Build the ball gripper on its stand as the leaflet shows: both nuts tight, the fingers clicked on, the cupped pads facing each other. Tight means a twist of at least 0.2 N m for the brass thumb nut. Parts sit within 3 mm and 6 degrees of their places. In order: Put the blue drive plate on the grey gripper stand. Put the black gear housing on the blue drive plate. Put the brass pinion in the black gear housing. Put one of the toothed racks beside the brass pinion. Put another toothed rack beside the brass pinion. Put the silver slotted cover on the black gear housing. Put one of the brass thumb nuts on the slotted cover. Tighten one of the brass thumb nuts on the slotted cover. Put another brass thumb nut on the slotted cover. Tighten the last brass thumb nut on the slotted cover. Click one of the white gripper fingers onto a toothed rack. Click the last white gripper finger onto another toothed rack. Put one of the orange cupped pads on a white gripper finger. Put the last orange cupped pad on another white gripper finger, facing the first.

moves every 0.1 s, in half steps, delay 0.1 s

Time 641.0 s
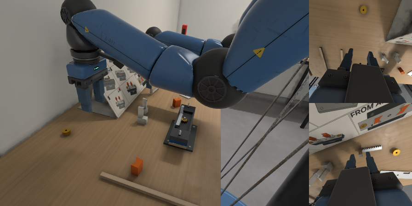C531 R503591441500600500547500588034e574532406 L461567353500600500537500593045e529524314

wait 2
R502502499
R502506499
R503508498499500503500
R503512498499500503496
R503516498
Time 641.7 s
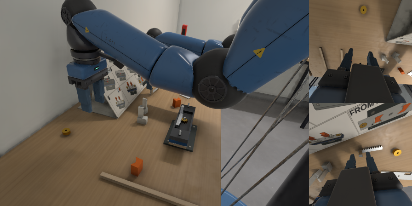C531 R503594440499600500547501588034e575532406 L461567353500600500537500593045e529524314

R502518499500500500494
R500520500
R500522500
R500518500
R500514500
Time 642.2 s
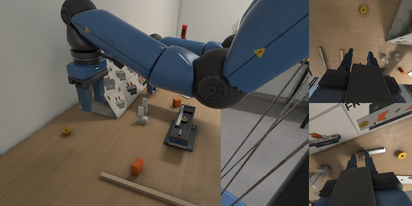C531 R504599440499600500547501588028e575532406 L461567353500600500537500593045e529524314

R500508500
R502504499
hold
R500500500
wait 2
R500500500500500500472
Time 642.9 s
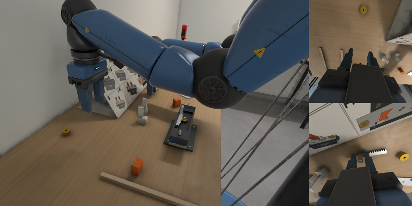C531 R503601440499600500547501588028e575532406 L461567353500600500537500593045e529524314

hold
hold
hold
hold
hold
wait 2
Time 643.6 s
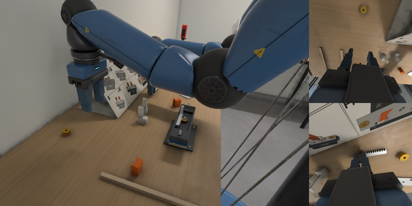C531 R503601440499600500547501588011e575532406 L461567353500600500537500593045e529524314

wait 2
R502490499
R502480499
R500468500
R501456497
R504446492
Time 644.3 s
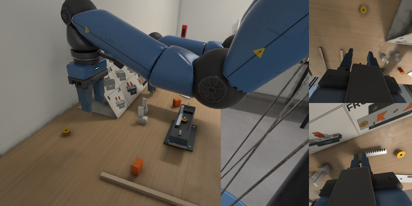C531 R504594440499600500547501588011e576532405 L461567353500600500537500593045e529524314

R509440484500498500500
R519446468499496498500
R527454451501494497500
R532458440502494499500
R535462436500494500500
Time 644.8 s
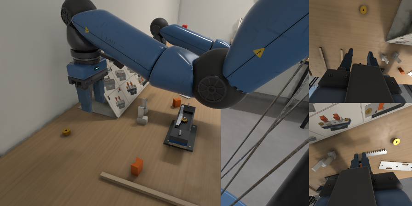C531 R509580430499600501544500590011e583535400 L461567353500600500537500593045e529524314

R536466435
R532472433499496498500
R527484429499494498500
R527492425
R524496424498496501500
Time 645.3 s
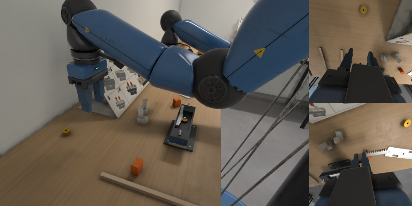C531 R518574411500600500540500592011e593537395 L461567353500600500537500593045e529524314

R521498424498496501500
R523498422500496500500
R525498421499496498500
R525500421
R525500421498496501500
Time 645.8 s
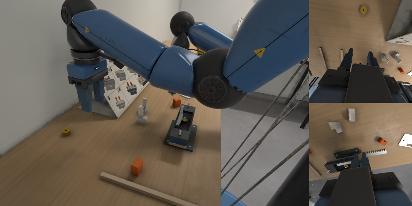C531 R525573389500600500537500593011e601537393 L461567353500600500537500593045e529524314

R523500420
R523500420499496498500
R520500422499496498500
R518500426
R516508430498498501500
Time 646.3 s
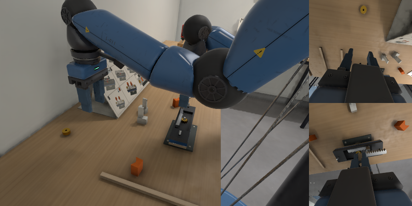C531 R531573368499600500533500594011e603537393 L461567353500600500537500593045e529524314

R511518437498496501500
R507528457
R502532474499500498500
R502526489
R501518494
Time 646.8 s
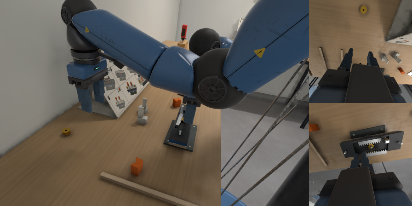C531 R533580357500600500532500595011e602537393 L461567353500600500537500593045e529524314

hold
hold
hold
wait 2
R501502502
R501504502
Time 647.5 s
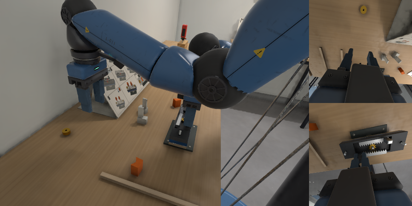C531 R533582357500600500532500595011e603537393 L461567353500600500537500593045e529524314

R500506500
R500504500
R500502500
R500502500
hold
